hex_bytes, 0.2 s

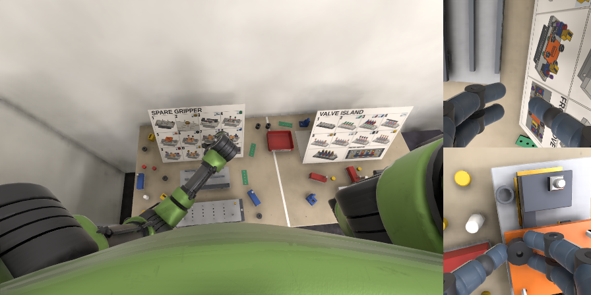R 694 875 188, 0 99 -11, 6 -11 -99, 14, tips 0 -16 145, 12 14 146, -12 15 146. L 1 840 332, -1 100 0, -9 0 100, 22, tips 0 20 146, 12 -19 147, -12 -19 146. Base. Head -4 67. Camera 965, 0 92 39, 100 0 0

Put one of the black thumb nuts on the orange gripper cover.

803805801805765D37FFA800800800800800800800800800800800800800800800D44800800800800800800800800800800800800800800
